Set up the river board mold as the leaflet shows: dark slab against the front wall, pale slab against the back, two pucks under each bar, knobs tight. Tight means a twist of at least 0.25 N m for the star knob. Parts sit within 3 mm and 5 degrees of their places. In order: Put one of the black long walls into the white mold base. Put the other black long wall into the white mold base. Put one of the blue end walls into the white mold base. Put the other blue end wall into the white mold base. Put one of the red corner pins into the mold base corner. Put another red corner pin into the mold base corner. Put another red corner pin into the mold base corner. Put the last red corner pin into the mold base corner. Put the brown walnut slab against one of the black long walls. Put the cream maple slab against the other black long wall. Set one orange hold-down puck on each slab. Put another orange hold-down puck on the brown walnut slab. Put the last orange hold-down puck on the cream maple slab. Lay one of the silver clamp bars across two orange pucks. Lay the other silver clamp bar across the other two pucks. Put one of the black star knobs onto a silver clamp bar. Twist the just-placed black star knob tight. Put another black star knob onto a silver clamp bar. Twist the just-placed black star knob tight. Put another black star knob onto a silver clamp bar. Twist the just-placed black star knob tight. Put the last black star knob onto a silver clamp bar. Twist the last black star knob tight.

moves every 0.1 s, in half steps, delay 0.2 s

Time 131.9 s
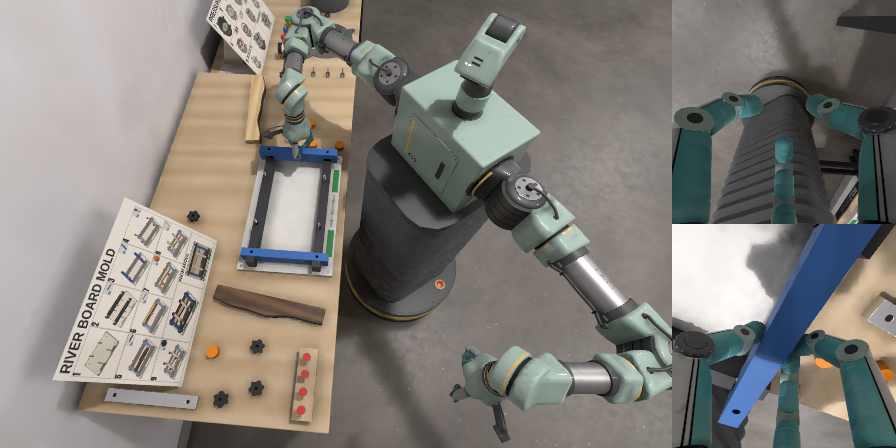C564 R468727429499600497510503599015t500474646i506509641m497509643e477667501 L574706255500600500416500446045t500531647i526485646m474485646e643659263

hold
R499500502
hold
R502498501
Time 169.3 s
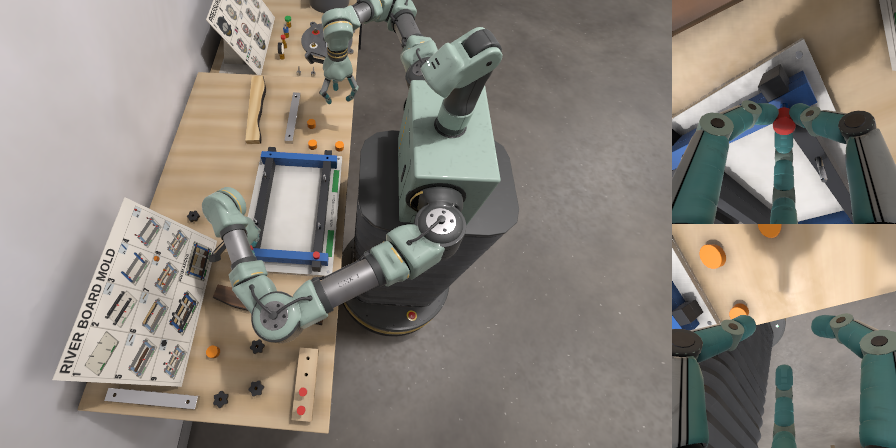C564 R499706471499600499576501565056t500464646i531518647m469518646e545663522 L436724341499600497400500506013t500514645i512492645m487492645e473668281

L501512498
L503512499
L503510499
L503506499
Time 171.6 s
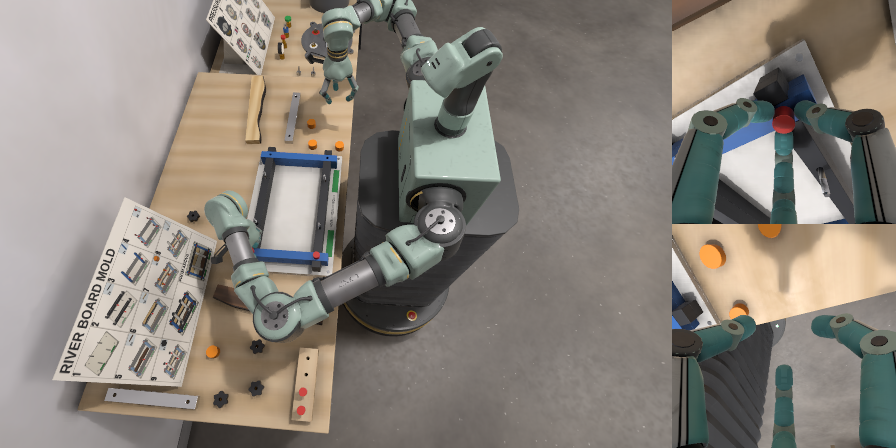C564 R499706471499600499576501565056t500464646i531518647m469518646e545663522 L436728341499600498400500506023t500520645i517490645m485491645e473671282

Lt500504501i502499501m493496502
Lt500503501i501500501
Lt500502501m494497502
Lt500501501
Lt500500501m496497502
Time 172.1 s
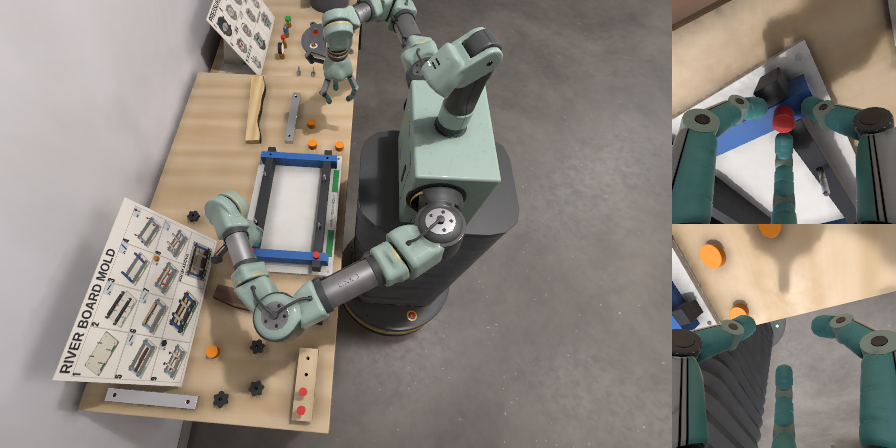C564 R499706471499600499576501565056t500464646i531518647m469518646e545663522 L436728341499600498400500506035t500527646i521487646m479488646e473671282

Li500501501
Lt500500501m496498503
Lt500499500i499501500m497498502
L503494499t500499500
L501484498m497498502
L502464496t500498500m497499502
L503446495m501501500
L507434490t500499499m503502498
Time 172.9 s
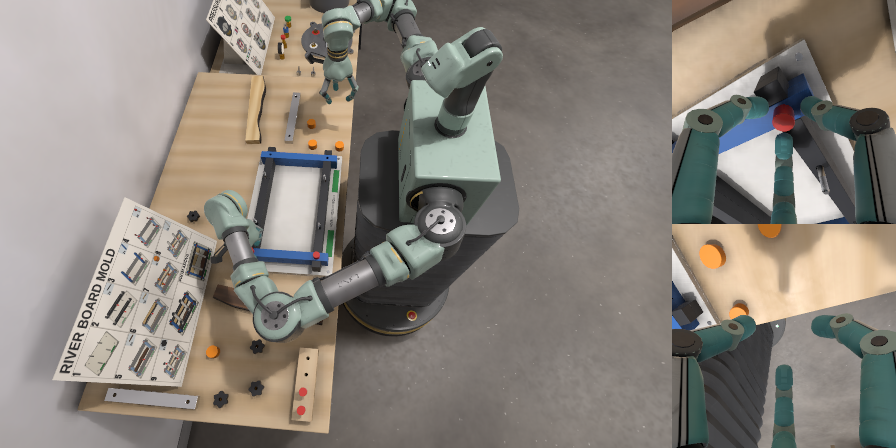C564 R499706471499600499576501565056t500464646i531518647m469518646e545663522 L436727341500600498400500506035t500525647i521488647m476486648e473670282

L512432482m504502498
L521444457
L533460429
L544480404
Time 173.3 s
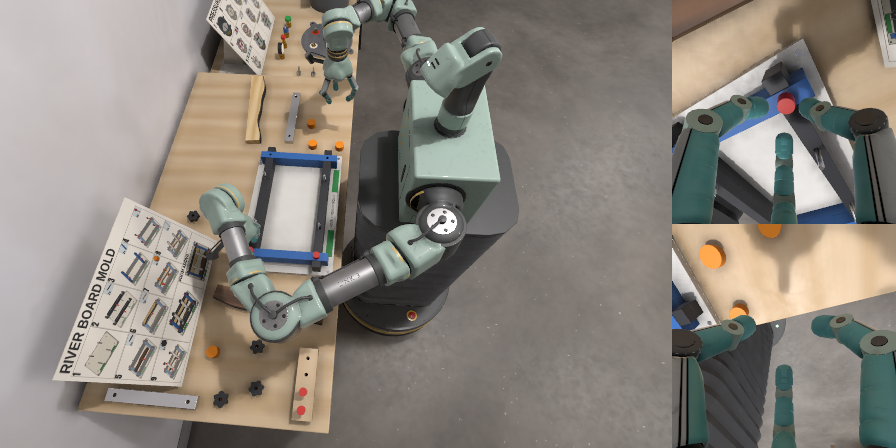C564 R499706471499600499576501565056t500464646i531518647m469518646e545663522 L436718340499600498400499506033t500524646i521488647m478488647e473664281

L551492391
L556498387
L557498388503500499500
L559496389
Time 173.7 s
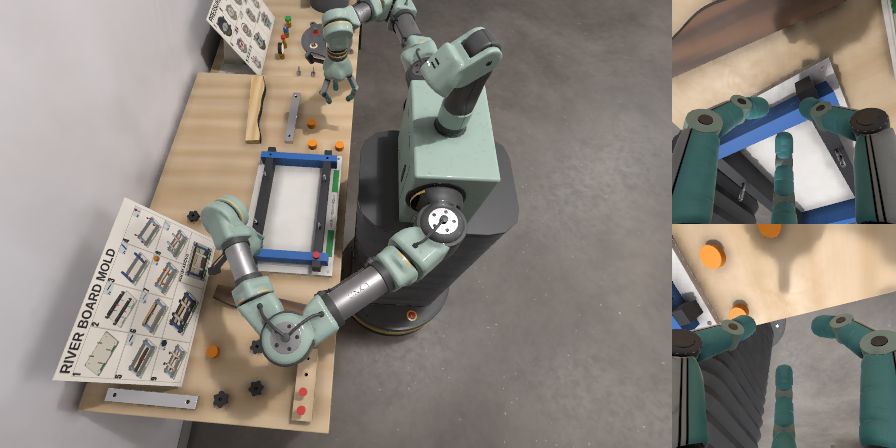C564 R499706471499600499576501565056t500464646i531518647m469518646e545663522 L442714327499600498400499506032t500524646i521488647m479488647e481661268

L560494387
L557496383
L554498381
L555496380
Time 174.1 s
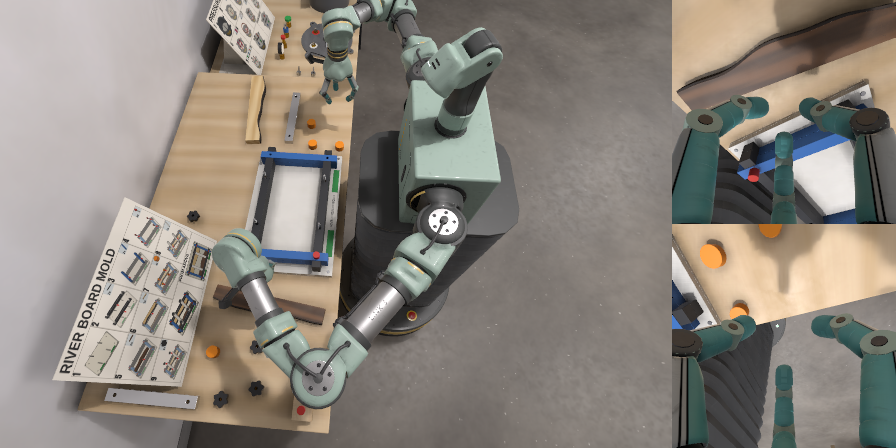C564 R499706471499600499576501565056t500464646i531518647m469518646e545663522 L450714310499600499400499506032t500524646i521488647m479488647e496661253

L559494380
L562494379
L562498379501500498500
L560502378
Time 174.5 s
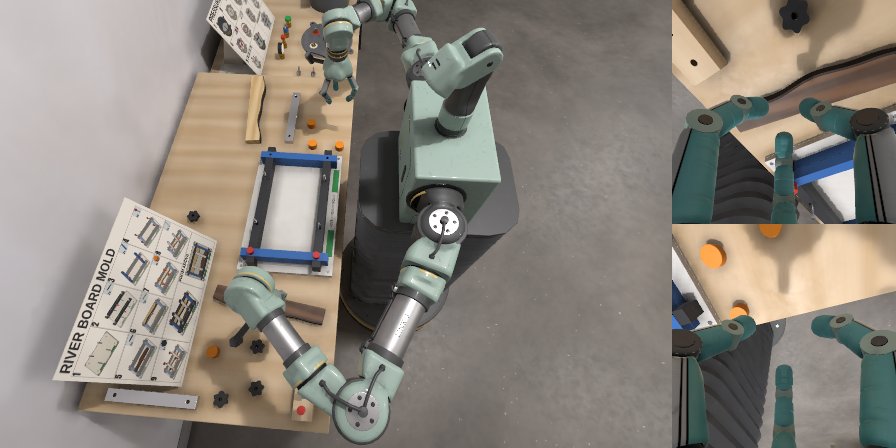C564 R499706471499600499576501565056t500464646i531518647m469518646e545663522 L459713291499600499400499506032t500524646i521488647m479488647e513660242

L558504379
L557504381500500500500
L556506387
L547516403
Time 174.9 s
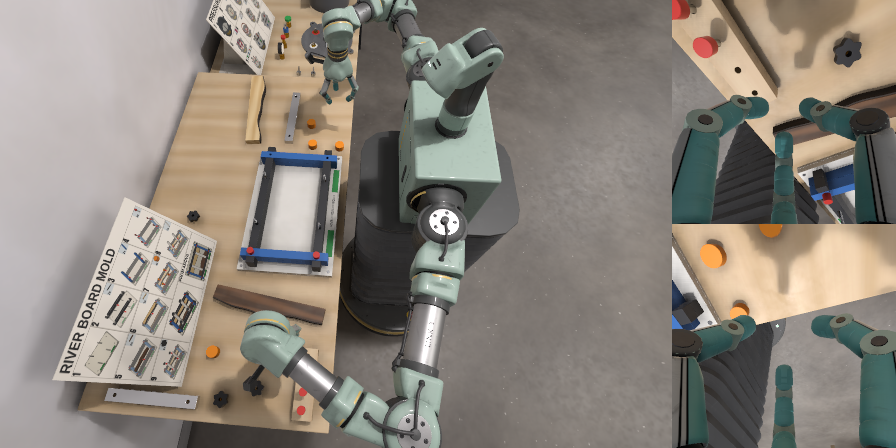C564 R499706471499600499576501565056t500464646i531518647m469518646e545663522 L469713271500600500400500506032t500524646i521488647m479488647e532659235

L538528425
L522544455
L511556479e510510498
L506558494
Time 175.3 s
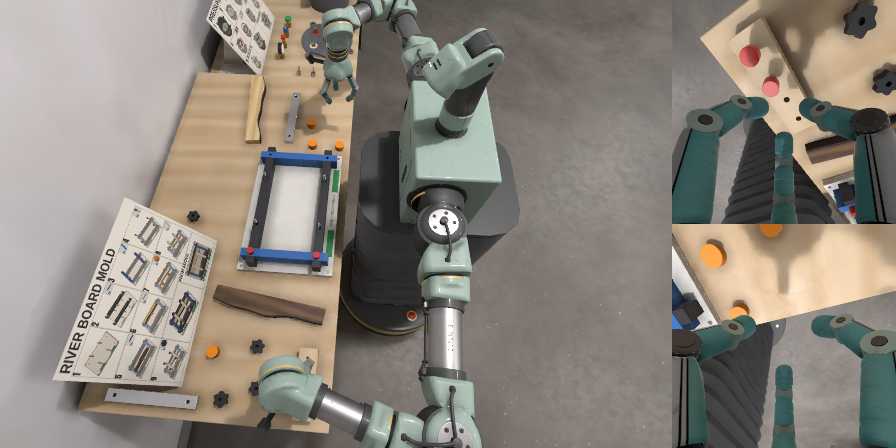C564 R499706470499600499576501565056t500464646i531518647m469518646e545663522 L478716251500600500400500506032t500524646i521488647m479488647e546659233

L504552497500500500500
L503536499
L501522498
hold
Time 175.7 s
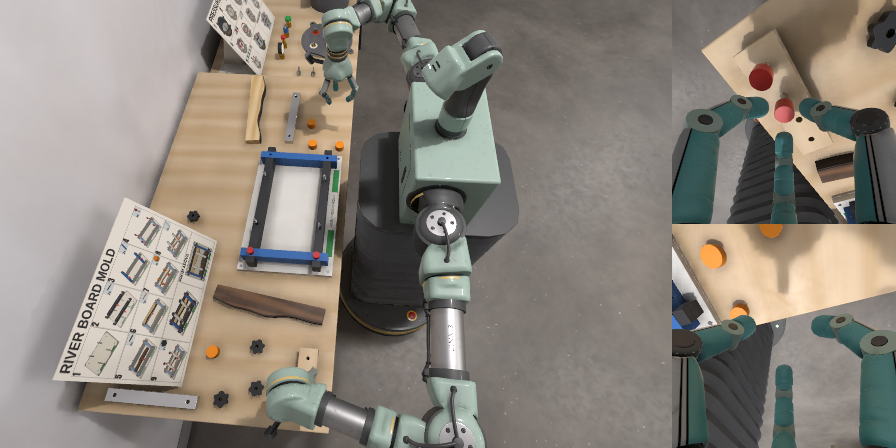C564 R499706471499600499576501565056t500464646i531518647m469518646e545664522 L479726248500600500400500506032t500524646i521488647m479488647e548660232

hold
hold
hold
hold
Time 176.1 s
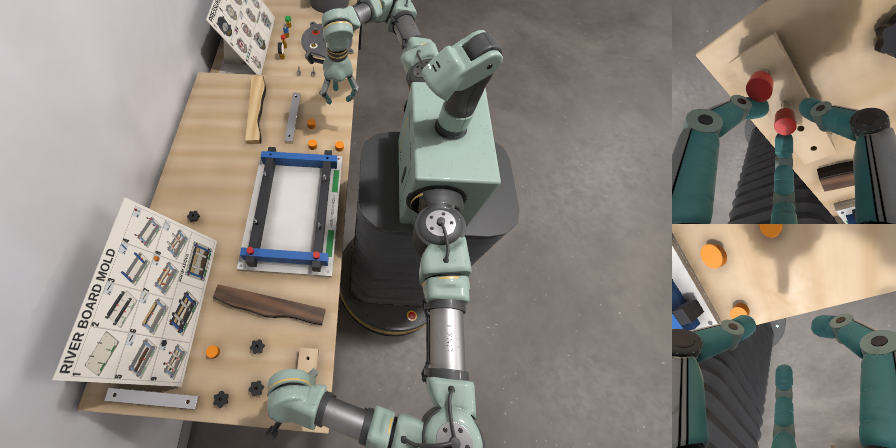C564 R499706470499600499576501565056t500464646i531518647m469518646e545664522 L479729248500600500400500506032t500524646i521488647m479488647e547660232

Lt500497500i495502499m504502500
L503496504t500496500i495503499
Lt500496500i495503500m504502500
Lt500496500i496502500m504503500
L502496501t500496500i496502500m504503500
Lt500496500i496503500m504503500
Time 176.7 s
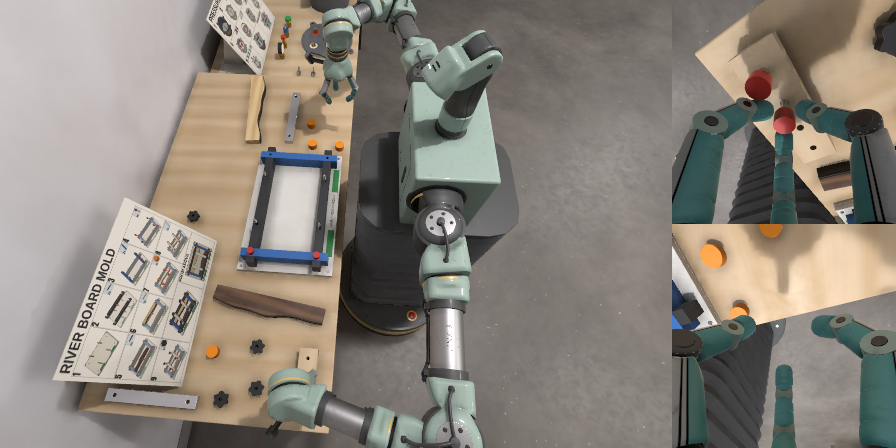C564 R499706471499600499576501565056t500464646i531518647m469518646e545664522 L479729248500600500400500506023t500520646i516491647m483490647e547660232

Lt500496500i496503500m502501500
Lt500489495i486508492m515508492
Lt500478487i473516479m528516479
Lt500470479i464521466m537521466
L502494501t500472480i465520468
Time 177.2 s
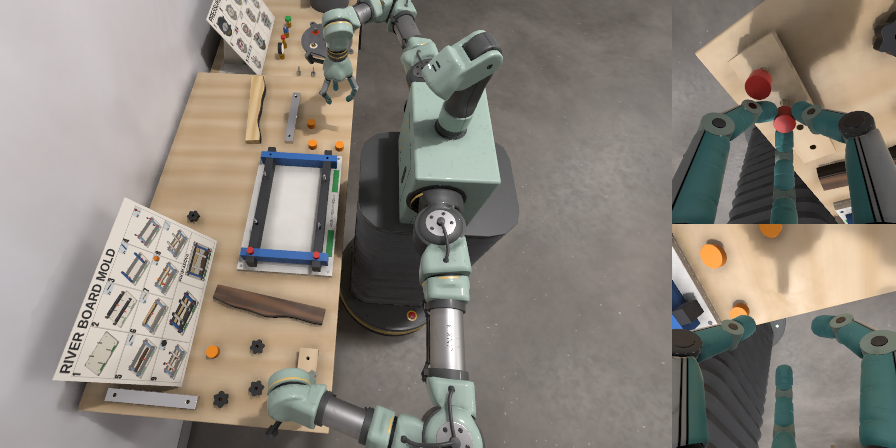C564 R499706471499600499576501565056t500464646i531518647m469518646e545664522 L479728248500600500400500506016t500516647i513492647m486492647e547660232

L502488501
L502478501t500473482
L502468501
L502454501
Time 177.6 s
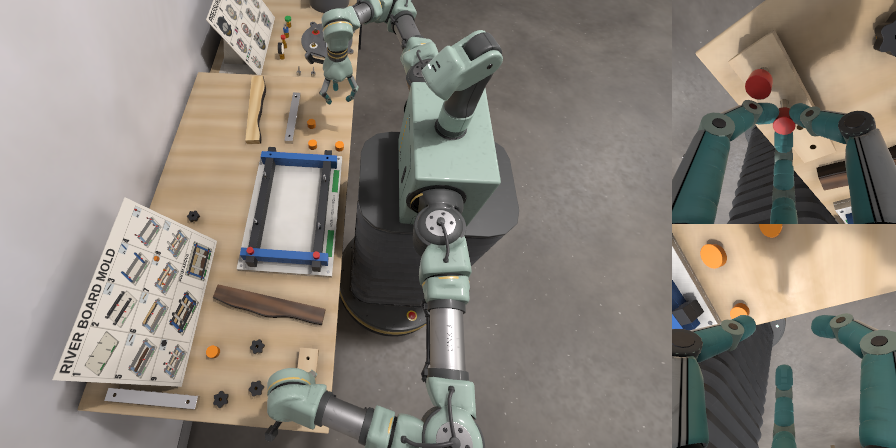C564 R499706471499600499576501565056t500464646i531518647m469518646e545664522 L479728248500600500400500506013t500514645i512493646m487492646e547660232

L502438501
L502426501
L501416507
L500418521
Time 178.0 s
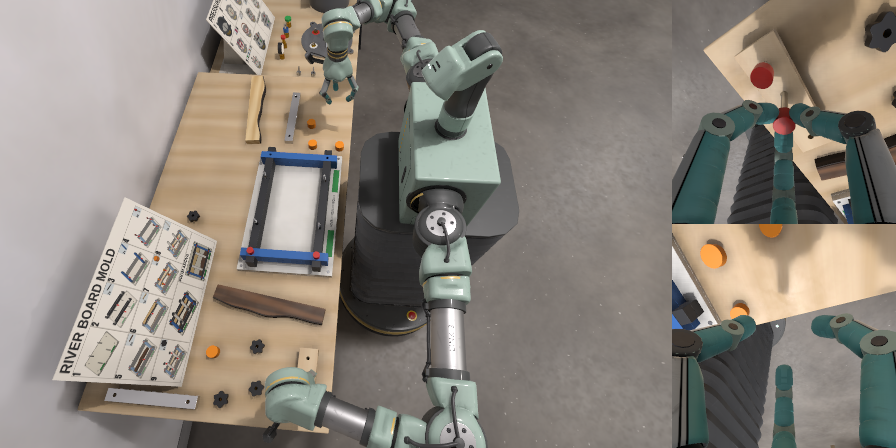C564 R499706471499600499576501565056t500464646i531518647m469518646e545664522 L479722248500600500400500506013t500514645i512493646m487492646e548660232

L503424540
L506438566
L508456595
L511470617
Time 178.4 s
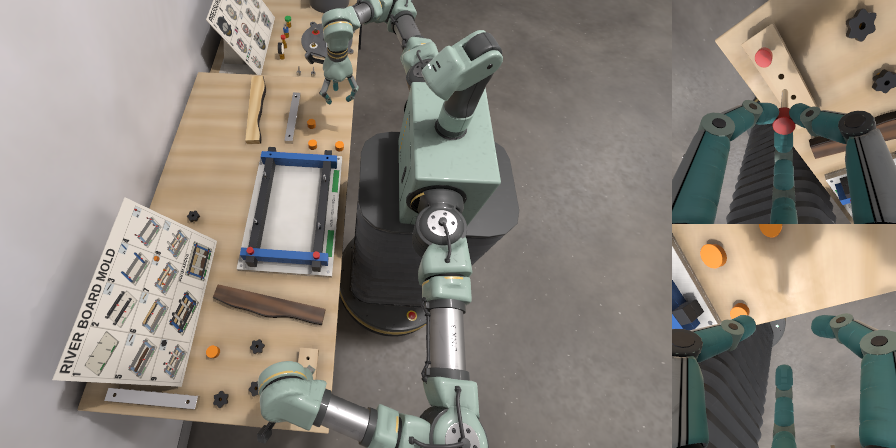C564 R499706471499600499576501565056t500464646i531518647m469518646e545664522 L479709250500600500400500506013t500514645i512493646m487492646e547659233

L512482626
L514486632
Re497500501 L512488635e416492517
L511486637i465519468
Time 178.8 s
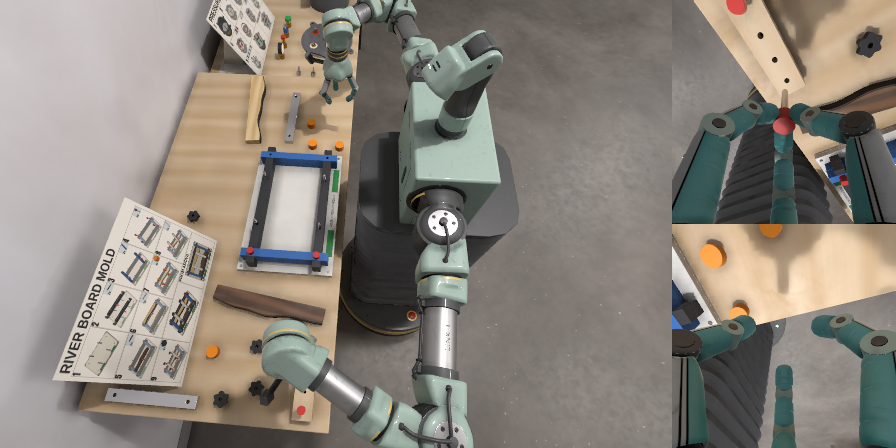C564 R499706471499600499576501565056t500464646i531518647m469518646e545664522 L480703267500600499400500506013t500514645i512493646m487492646e540659233

L509482636
L509480636
L507476635
L508478634
